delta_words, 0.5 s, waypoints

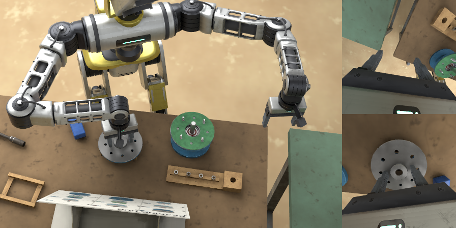R -81 1622 910, 0 100 0, -96 0 -29, 60. L 436 1496 924, 0 100 0, -100 0 -10, 85. Base. Camera 2466, 5 84 53, 100 -6 0

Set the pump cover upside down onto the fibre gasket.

R down 3 tipaway 0 open 10 L right 0 tipaway 0 B500500500
